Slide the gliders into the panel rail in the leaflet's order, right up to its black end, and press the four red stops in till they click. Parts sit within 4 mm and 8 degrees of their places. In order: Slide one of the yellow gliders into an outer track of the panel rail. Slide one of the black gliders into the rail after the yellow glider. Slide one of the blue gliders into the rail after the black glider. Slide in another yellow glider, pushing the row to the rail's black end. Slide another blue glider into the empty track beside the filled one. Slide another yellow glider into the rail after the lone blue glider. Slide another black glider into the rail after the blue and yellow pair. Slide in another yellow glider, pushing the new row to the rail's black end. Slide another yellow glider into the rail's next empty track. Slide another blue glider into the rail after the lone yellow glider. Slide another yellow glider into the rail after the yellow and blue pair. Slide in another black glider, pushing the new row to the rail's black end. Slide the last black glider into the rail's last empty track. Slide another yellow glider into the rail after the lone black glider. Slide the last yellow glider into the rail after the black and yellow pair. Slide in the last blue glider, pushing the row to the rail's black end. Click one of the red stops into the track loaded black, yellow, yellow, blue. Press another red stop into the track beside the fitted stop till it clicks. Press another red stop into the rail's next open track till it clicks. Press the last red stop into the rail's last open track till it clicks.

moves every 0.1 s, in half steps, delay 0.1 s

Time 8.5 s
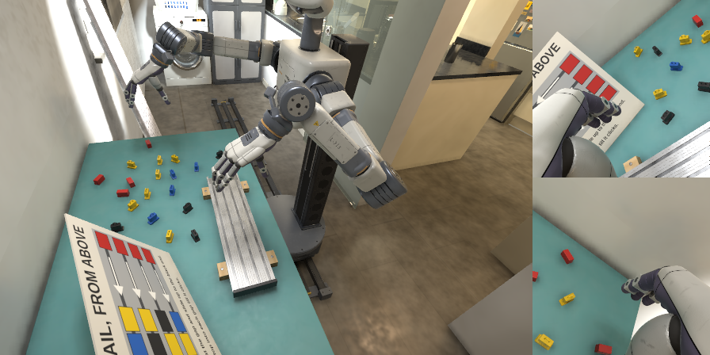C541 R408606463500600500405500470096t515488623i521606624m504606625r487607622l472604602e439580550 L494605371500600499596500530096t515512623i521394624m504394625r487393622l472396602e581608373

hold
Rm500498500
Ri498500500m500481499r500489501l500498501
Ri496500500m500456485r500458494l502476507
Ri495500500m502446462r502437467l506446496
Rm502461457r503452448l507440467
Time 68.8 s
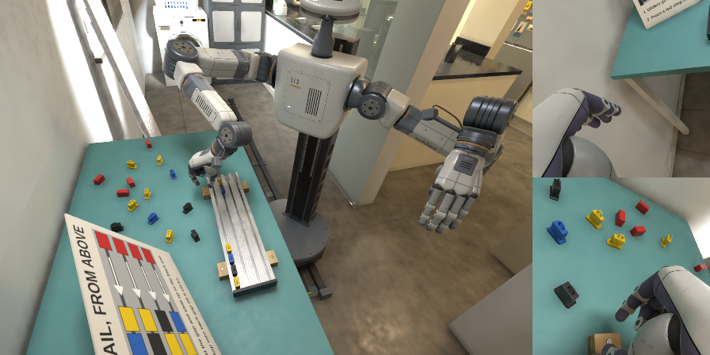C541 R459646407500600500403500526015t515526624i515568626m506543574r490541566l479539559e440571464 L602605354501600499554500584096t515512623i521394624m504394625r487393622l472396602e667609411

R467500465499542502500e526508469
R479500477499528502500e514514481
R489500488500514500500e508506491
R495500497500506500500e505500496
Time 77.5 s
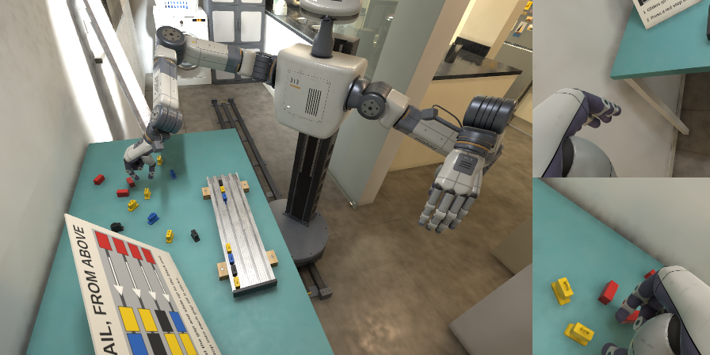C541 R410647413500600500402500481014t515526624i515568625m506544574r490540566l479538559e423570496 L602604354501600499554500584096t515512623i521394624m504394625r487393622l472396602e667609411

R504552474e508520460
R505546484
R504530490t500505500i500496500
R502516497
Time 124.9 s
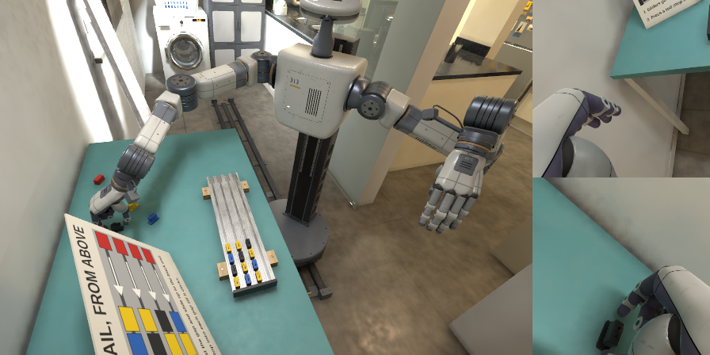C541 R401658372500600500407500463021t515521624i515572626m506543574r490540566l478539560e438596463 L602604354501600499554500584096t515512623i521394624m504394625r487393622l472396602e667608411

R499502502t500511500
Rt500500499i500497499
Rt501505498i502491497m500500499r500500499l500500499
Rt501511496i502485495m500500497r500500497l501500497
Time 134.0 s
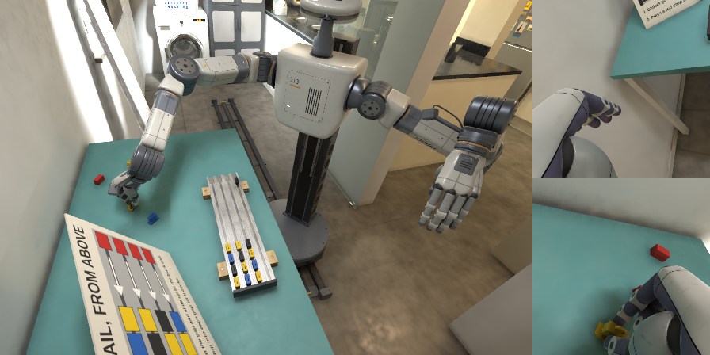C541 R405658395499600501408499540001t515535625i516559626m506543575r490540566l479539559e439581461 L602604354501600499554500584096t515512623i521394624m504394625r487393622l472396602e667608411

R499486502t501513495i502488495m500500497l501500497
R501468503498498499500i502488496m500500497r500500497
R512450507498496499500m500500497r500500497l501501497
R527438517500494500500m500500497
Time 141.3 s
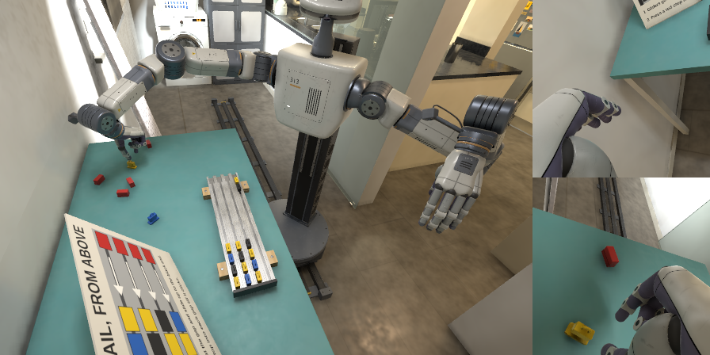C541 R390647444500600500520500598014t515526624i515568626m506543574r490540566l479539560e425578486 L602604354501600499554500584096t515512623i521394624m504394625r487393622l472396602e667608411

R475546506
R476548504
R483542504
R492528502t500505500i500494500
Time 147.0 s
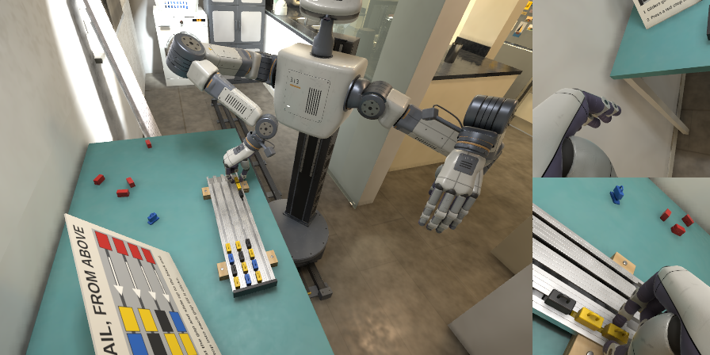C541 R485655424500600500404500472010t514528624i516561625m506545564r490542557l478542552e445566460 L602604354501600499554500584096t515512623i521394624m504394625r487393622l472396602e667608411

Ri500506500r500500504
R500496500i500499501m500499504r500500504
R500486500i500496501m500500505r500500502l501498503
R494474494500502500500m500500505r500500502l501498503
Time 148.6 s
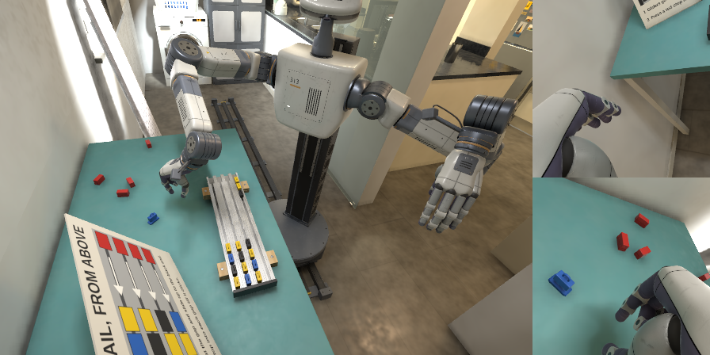C541 R439646395500600501407500537014t515527624i515568626m507544574r490540566l479539559e443570460 L602604354501600499554500584096t515512623i521394624m504394625r487393622l472396602e667608411

R450502467499522502500
R474500481499512502500
hold
hold
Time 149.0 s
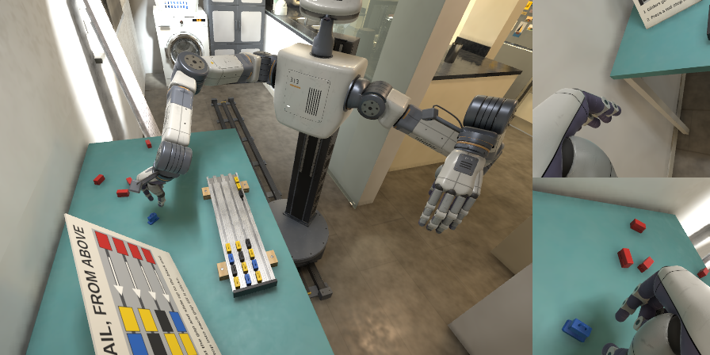C541 R428647387500600501415500552014t515527624i515568626m507544574r490540566l479539559e448577454 L602605354501600499554500584096t515512623i521394624m504394625r487393622l472396602e667608411

hold
hold
R494514491
R487530483
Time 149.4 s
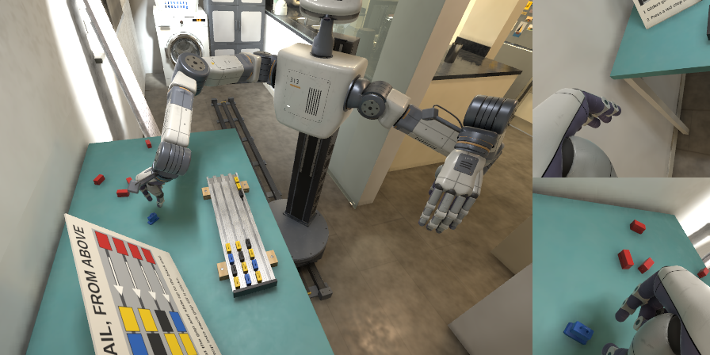C541 R427647387500600500415500552014t514527624i515568626m507544574r490540566l479539559e449577453 L602604354501600499554500584096t515512623i521394624m504394625r487393622l472396602e667608411

R485548479
R487550480
R491544488
R495528492t500504500i500494500
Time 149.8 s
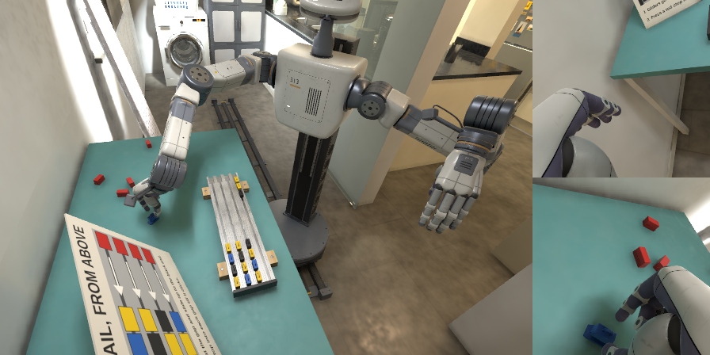C541 R425655383500600501415500553014t515527624i515568626m507544574r490540566l479539559e452583450 L602605353501600499554500584096t515512623i521394624m504394625r487393622l472396602e667608411

R499514497
R500506500t501504500i501494500
Rt501504500i501494500
Rt500503500i501494500
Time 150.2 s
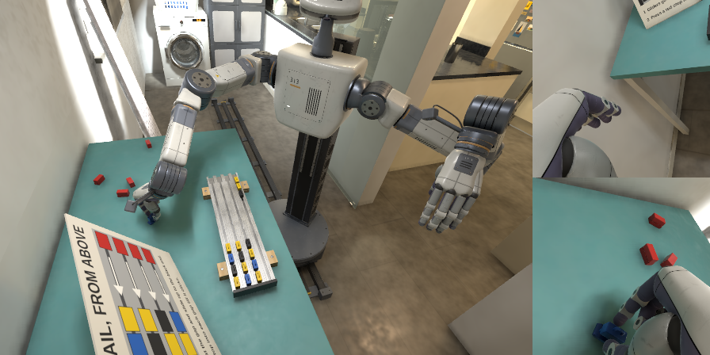C541 R424658383500600500415500552007t515531624i516561626m507544574r490540566l479539559e453587448 L602604354501600499554500584096t515512623i521394624m504394625r487393622l472396602e667608411

Rt500503500i501494500
Rt500504500i501495500
Rt500504499i500495498
R500498500t501509497i501491496m500500497r500500498l500501498
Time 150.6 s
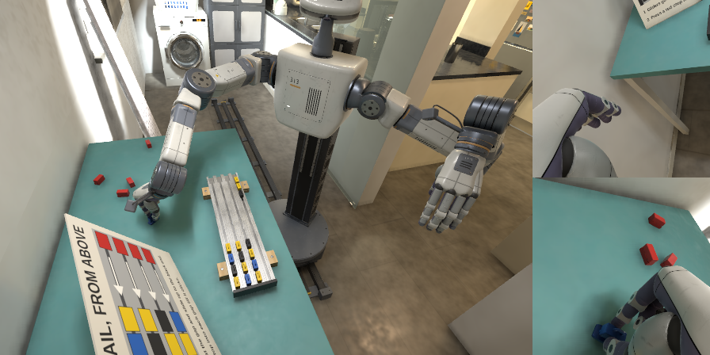C541 R424658383500600500415500552002t515533625i516557627m506544574r490540566l479539559e453586448 L602604354501600499554500584096t515512623i521394624m504394625r487393622l472396602e667608411

R500486500t501513495i502487494r500500497l501500497
R502470501m500500497r500500497l501500497
R508450510500496500500m500500497r500500497l501501497
R520438524500490500500m500500497r500500497l501501498
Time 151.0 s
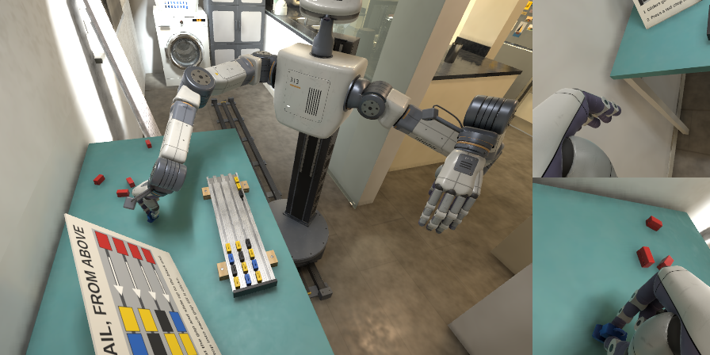C541 R425654383500600500415500552001t515534624i516556625m507544571r490540563l479539556e453585449 L602605354501600499554500584096t515512623i521394624m504394625r487393622l472396602e667608411

R540440546500482500500m500500497r500500497l500500498
R559454568500474500500m500500497r500501497l500500498e447424566
R575474587500466500500e447430573
R584490595501462498500m500500497r500501497l500501498e456442571
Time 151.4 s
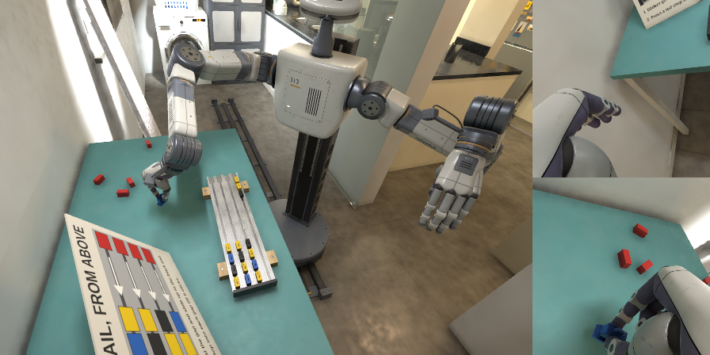C541 R435643395499600500407499537001t515534624i516556625m507544567r490541559l479540553e442569462 L602604354501600499554500584096t515512623i521394624m504394625r487393622l472396602e667608411

R594502603501460498500
R596502603501460498500t502513497m500500497r500501498
R599500606503458499500m500501498l500501499
R596498607503458499500
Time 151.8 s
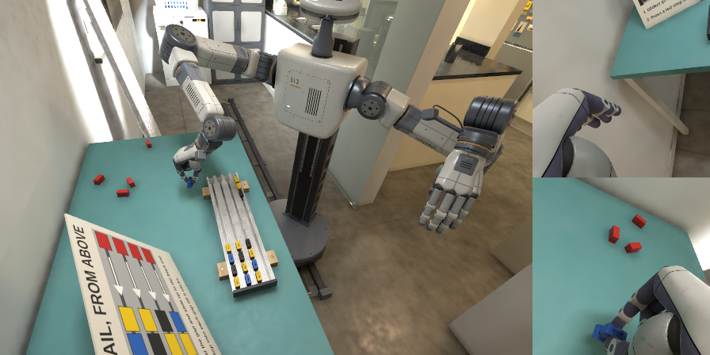C541 R451643412499600499401499514001t515534624i516556625m507545564r490542557l478541552e437562471 L602605354501600499554500584096t515512623i521394624m504394625r487393622l472396602e667608411

R597500605501458498500r500501499
R596504603501460498500
R584512592501464498500e506490499
R570522581503468499500
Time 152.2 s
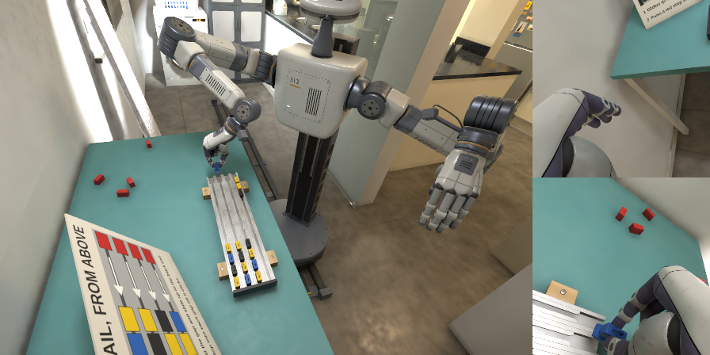C541 R469643433499600499401499487001t515534624i516556625m507545563r490543556l478542551e435559477 L602604354501600499554500584096t515512623i521394624m504394625r487393622l472396602e667608411

R553534559503476499500
R535540538503484499500
R517538518
R506530506501498498500
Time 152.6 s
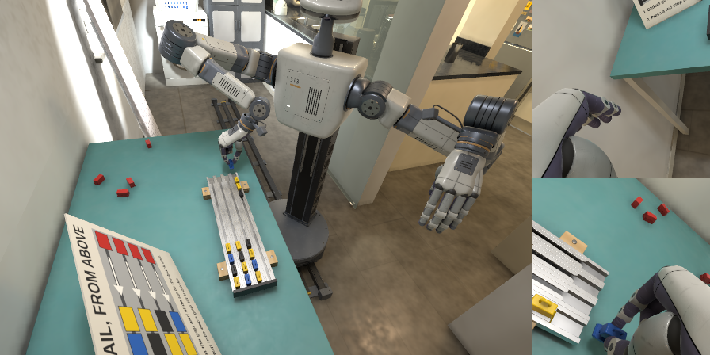C541 R478650443499600500404499472001t515534624i516556625m507545563r490543556l478542551e436560473 L602604354501600499554500584096t515512623i521394624m504394625r487393622l472396602e667608411

R500518500
hold
hold
hold
R501500487
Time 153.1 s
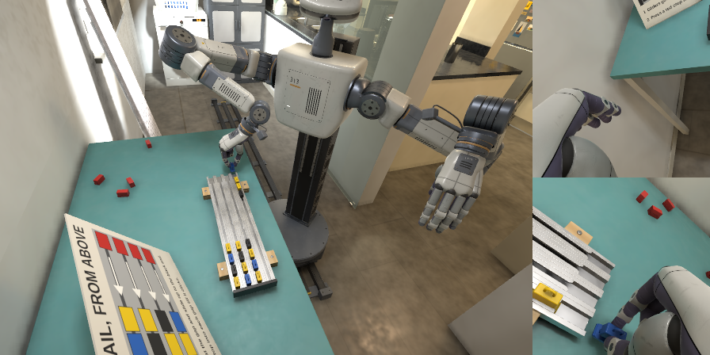C541 R479653444500600500404500472001t515534624i516556625m507545563r490543556l478542551e436563471 L602604354501600499554500584096t515512623i521394624m504394625r487393622l472396602e667608411

R504500474500502500500
R510502466
R513508468
R512512465
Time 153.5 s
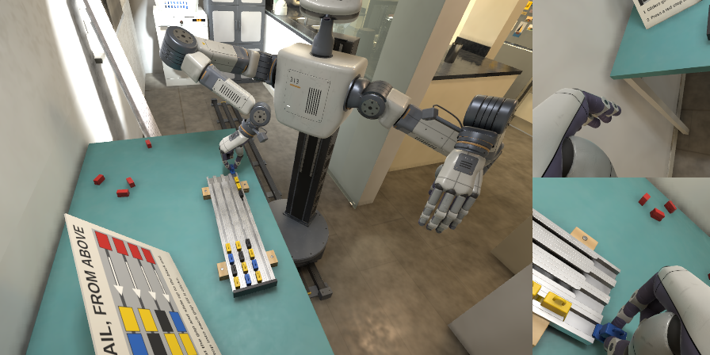C541 R480653439500600500404500473001t515534624i516556625m507545563r490543556l478542551e439564468 L602604354501600499554500584096t515512623i521394624m504394625r487393622l472396602e667608411

R513514464
R513510456
R516508451
R518504445
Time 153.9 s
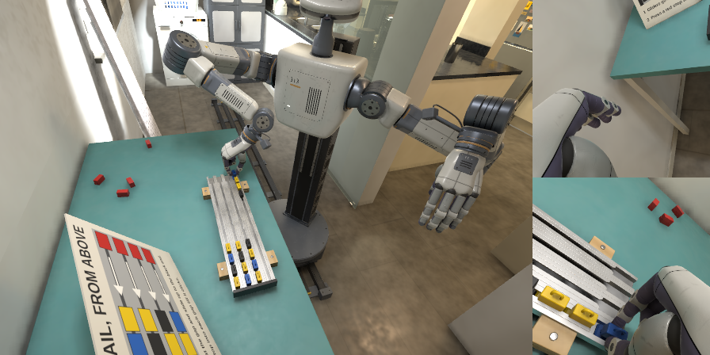C541 R482654433499600500404499473001t515534624i516556625m507545563r490543556l478542551e441565464 L602604354501600499554500584096t515512623i521394624m504394625r487393622l472396602e667608411

R521500440
R523498429
R527498415
R530498406
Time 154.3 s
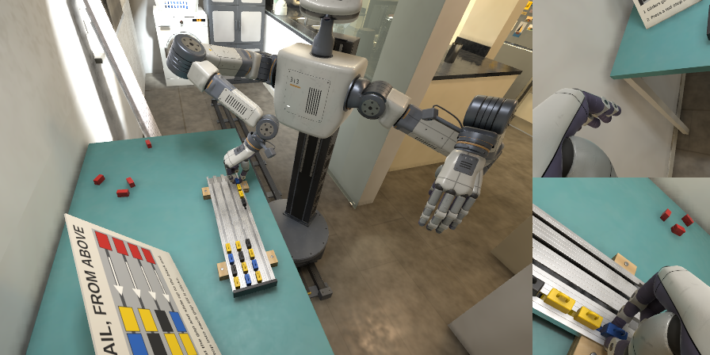C541 R486654421500600500404500473001t515534624i516556625m507545563r490543556l478542551e446566458 L602605354501600499554500584096t515512623i521394624m504394625r487393622l472396602e667608411

R530498406
R529498408t503513495i502489496
R528500409
R529502408
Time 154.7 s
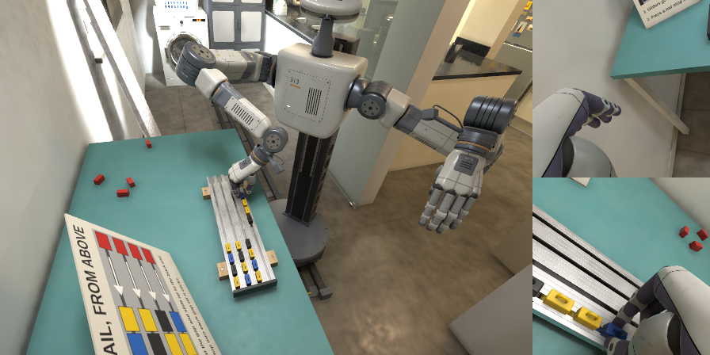C541 R491654403500600501404500473001t515534624i516556625m507545563r490543556l478542551e455569450 L602604354501600499554500584096t515512623i521394624m504394625r487393622l472396602e667608411

R530504406e552532462
R532502407e546554465
R531502409e542578467
R530500410e544582471
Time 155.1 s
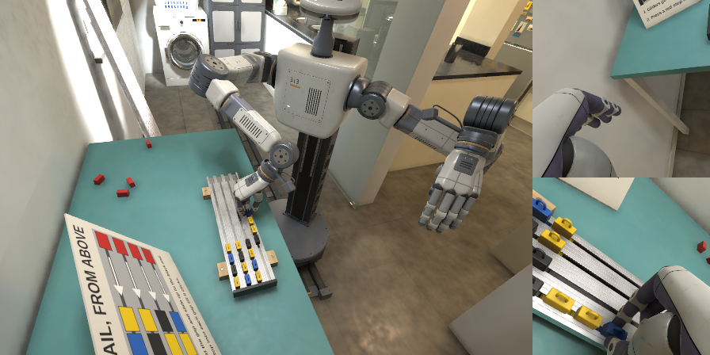C541 R497654385500600501404500473001t516534624i516556625m507545563r490543556l478542551e465575443 L602604354501600499554500584096t515512623i521394624m504394625r487393622l472396602e667608411

R527500415e549572474
R524498428e553556479
R518500441e547544485
R513500456e537530490
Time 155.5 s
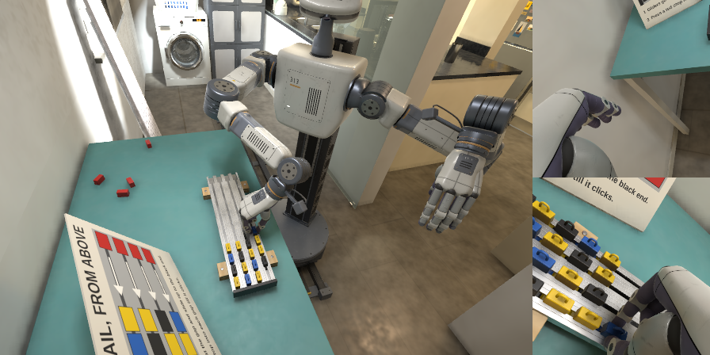C541 R502654369500600501404500473001t516534624i516556625m507545563r490543556l478542551e475589437 L602604354501600499554500584096t515512623i521394624m504394625r487393622l472396602e667608411

R510498469e532522490
R509498478e525516494
R506498483e519512496
hold
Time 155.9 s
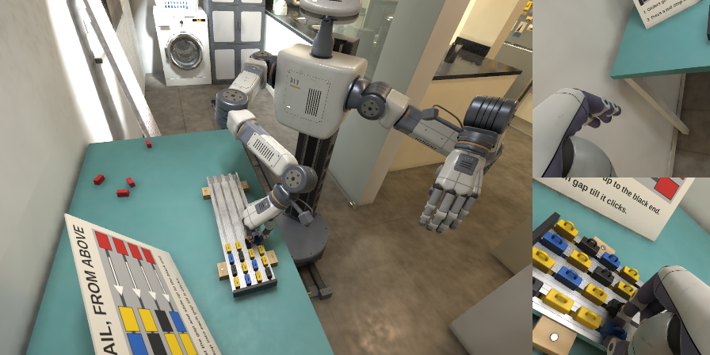C541 R505654362500600501404500473001t516534624i516556625m507545563r490543556l478542551e481594435 L602604354501600499554500584096t515512623i521394624m504394625r487393622l472396602e667608411

hold
hold
hold
Rt501507498i501494498
Rt501500500i501500500
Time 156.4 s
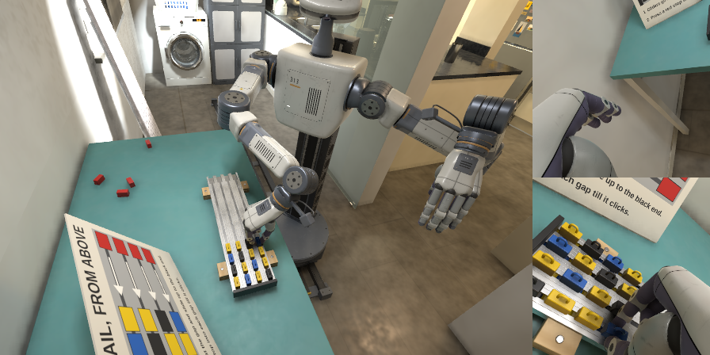C541 R505654361500600500404500473001t515534624i516556625m507545563r490543556l478542551e483595435 L602604354501600499554500584096t515512623i521394624m504394625r487393622l472396602e667608411

Rt500498500i500502500
Rt500496500i499504500
R500500500
Rt500499500
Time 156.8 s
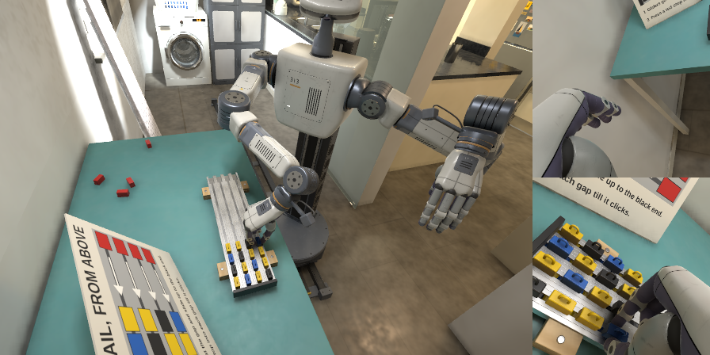C541 R505654361500600500404500473005t515532624i516558625m507545563r490543556l478542551e483595435 L602604354501600499554500584096t515512623i521394624m504394625r487393622l472396602e667608411

Rt501501500
hold
Rt500501500i500503500
hold
hold
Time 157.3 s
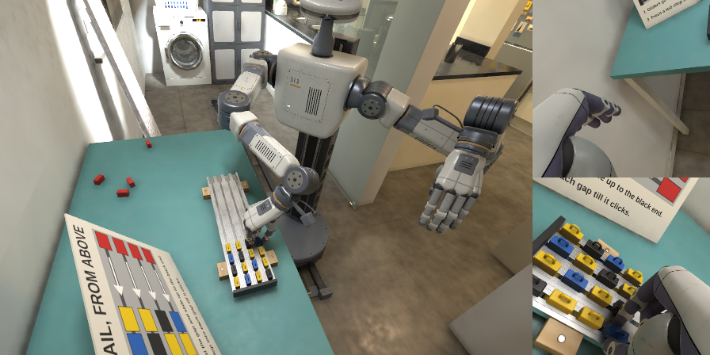C541 R506654361500600500404500473005t515531624i516558625m507545563r490543556l478542551e483595435 L602604354501600499554500584096t515512623i521394624m504394625r487393622l472396602e667608411

R497496501i499504501
R496488500i499505501
R497476498
R493474503498502499500t500488500i499520500m500500503r500498503l500499501
R485480512498506499500t500484500i499520500m500498507r500498506l501498505
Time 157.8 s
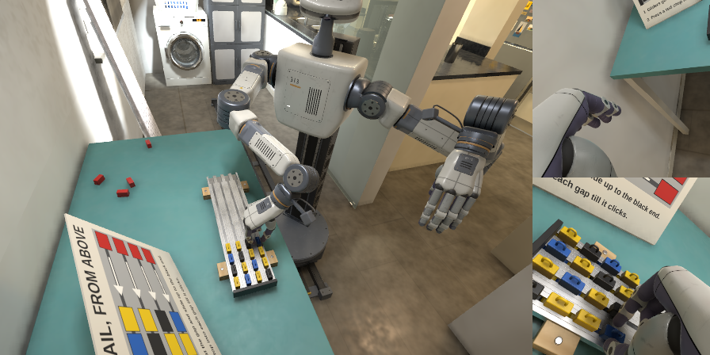C541 R505652361500600500404500473007t515531624i516562625m507545563r490543556l478542551e482594435 L602604354501600499554500584096t515512623i521394624m504394625r487393622l472396602e667608411

R461484528496512500500i499515500m500497506r500499505l500499504
R428484544491522499500i499514501m500499507r500500503l500499503
R399486560488528497500r500500502l500500502
R389486572486534496500i500499500r500500502
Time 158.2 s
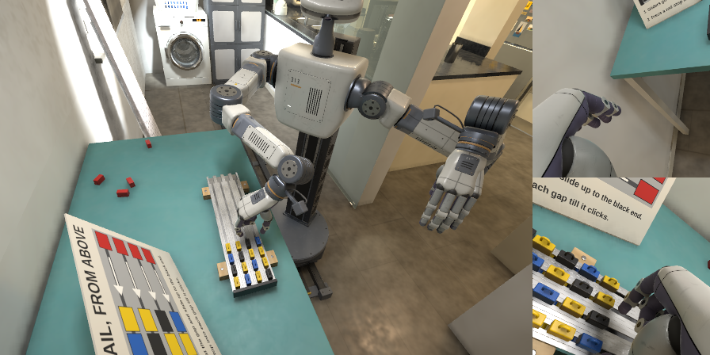C541 R499648365500600497402499480030t515516624i515580625m507543571r490541561l478540555e474592438 L603605354500600499554500584096t515512623i521394624m504394625r487393622l472396602e667608411

R385490579485536498500m499500502r500500502l501500502e388482562
R385496582486538500500i500497500r500500502e399472567 Le502500501
R383500582485538502500r500500502l500500502e412448570
R380500583485538502500r500500502e417450576
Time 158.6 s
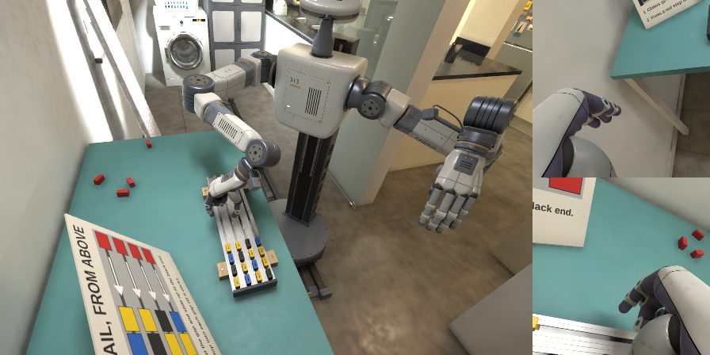C541 R477646379499599486400500503031t515515624i515579625m506543574r490541564l479540558e452588449 L602604354500600499554500584096t515512623i521394624m504394625r487393622l472396602e667608411

R380498583486538503500e425466578
R383500582486538503500e430490581
R381502581486538503500l501499501e434500586
R380502579487538506500e439502590
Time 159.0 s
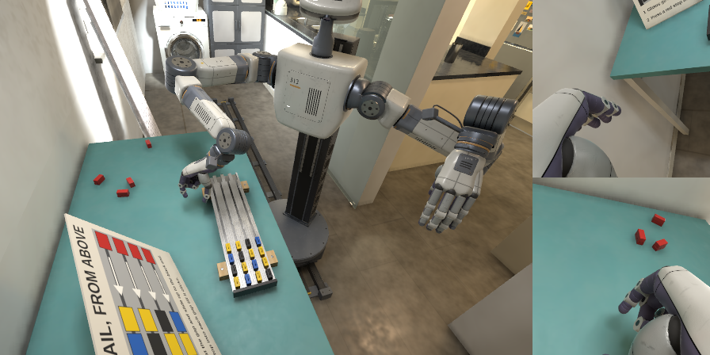C541 R453646395492597477404499528031t515515624i515579625m506543574r490541566l478540559e437582465 L602605354501600499554500584096t515512623i521394624m504394625r487393622l472396602e667608411

R383500578487538506500e449506586
R386500580488538509500
R388502578488536509500
R388506578488536511500
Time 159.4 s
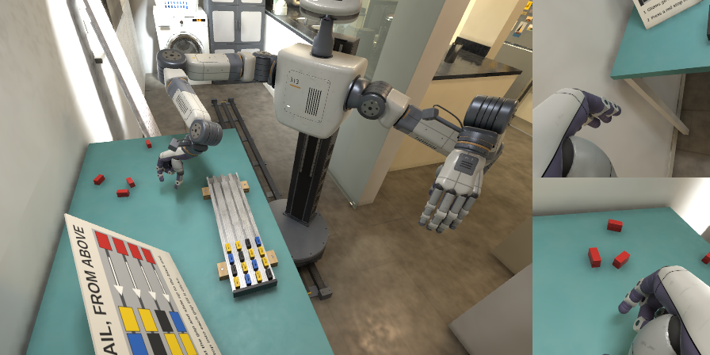C541 R430646410482594470415500552031t515515624i515579625m506543574r490541566l479539560e426583482 L602604354501600499554500584096t515512623i521394624m504394625r487393622l472396602e667608411

R393506570489534510500
R404504563491532511500
R426502546493524507500
R451502533497516505500
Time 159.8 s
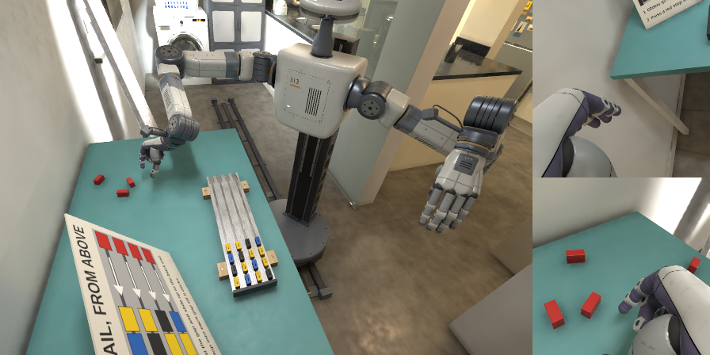C541 R409647424469590469429500570031t515515624i515579625m506543574r490541566l479539560e421584496 L602604354501600499554500584096t515512623i521394624m504394625r487393622l472396602e667608411

R473502516498510503500
hold
R497500501
hold
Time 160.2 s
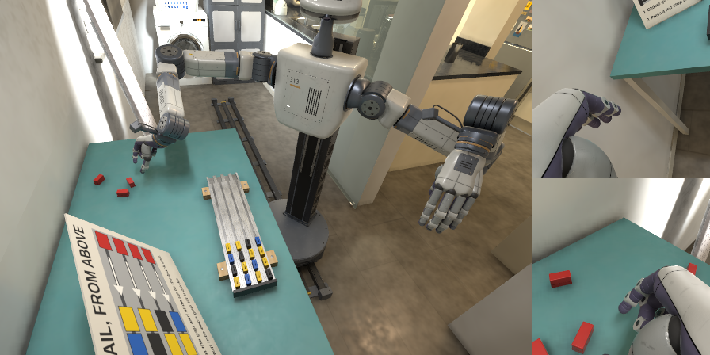C541 R402647429464588470435499576031t515515624i515579625m506543574r490541566l479539560e420585500 L602604354501600499554500584096t515512623i521394624m504394625r487393622l472396602e667608411

hold
R485516486
R470532472
R460550466
R462554470
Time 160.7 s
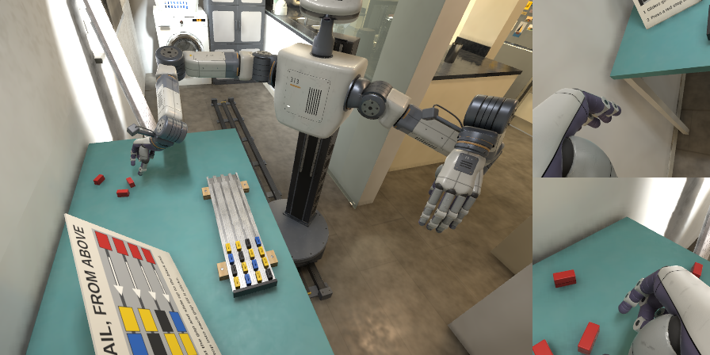C541 R399650426464588470435499576031t515515624i515579625m506543574r490541566l479539560e420586498 L602604354501600499554500584096t515512623i521394624m504394625r487393622l472396602e667608411

R476544482
R489528491t500506500i500494500
Rt500512500i500488500
R500506500i500488500
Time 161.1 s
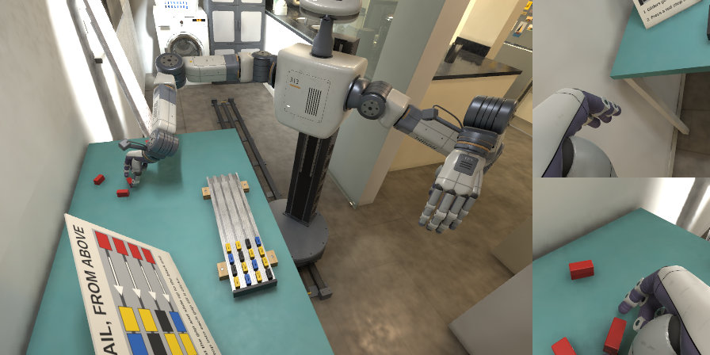C541 R394658422464588470435499576029t515517624i515577625m506543574r490541566l479539560e421590493 L602604354501600499554500584096t515512623i521394624m504394625r487393622l472396602e667608411

Rt500510500i500489500
Rt501500500i500496499
Rt501508498i502489497m500500498r500500498l500501498
Rt501516495i503482494m501500497r500500497l500500497
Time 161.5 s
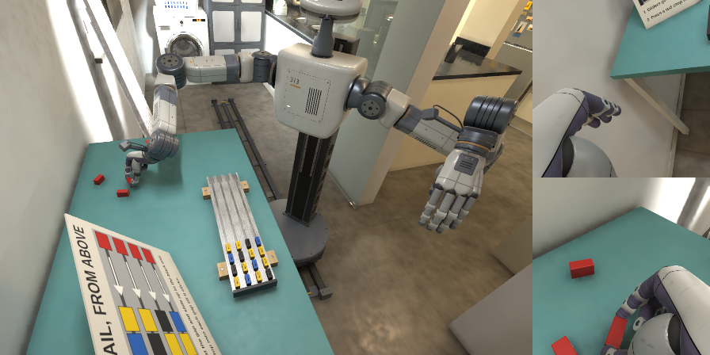C541 R394659422464588470435499576017t515524625i515569626m506543574r490541566l479539560e421591493 L602604354501600499554500584096t515512623i521394624m504394625r487393622l472396602e667608411

Rt501519494i503482494m501500497l501500497
R500498500t501521494i503481494m500500497r500500497l501500497
R499484502t501520495m500500497r500500497
R502468501m500500497l500500498
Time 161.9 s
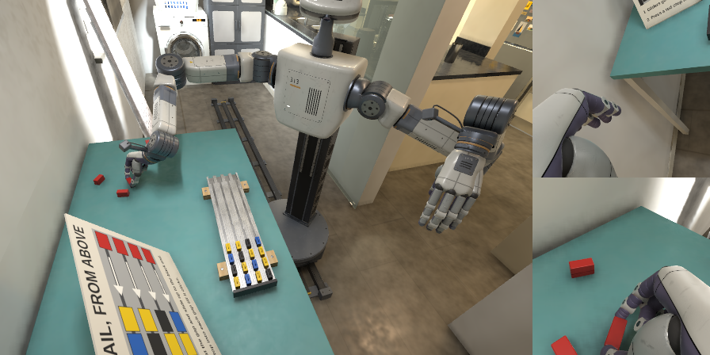C541 R394659422464588470435499576016t515524624i516567625m507543571r491541563l479539556e421591493 L602604354501600499554500584096t515512623i521394624m504394625r487393622l472396602e667608411

R512450503m500500497r499500497l500500498
R531440503500504500500
R561442505500508500500m500500497r500501497l500501498e502468497
R590454507500512500500e506474483
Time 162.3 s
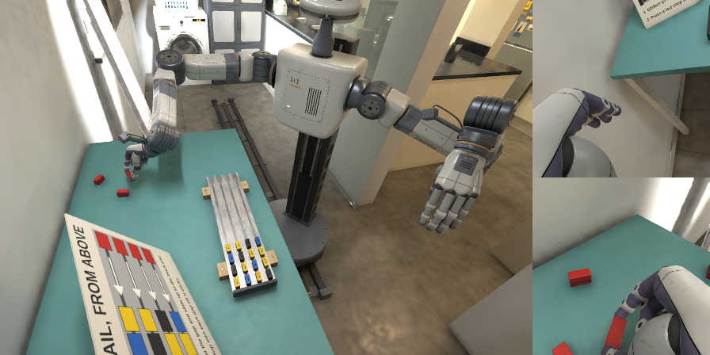C541 R396651423464588470435499576016t515524624i516567625m506543567r490540559l479539554e421587495 L602604354501600499554500584096t515512623i521394624m504394625r487393622l472396602e667608411

R614474510500514500500e514464462
R625490512500516500500t502520495m500501498r499501499l500501499e524442447
R631498513501518498500e537426429
R633498514501518498500e549424422
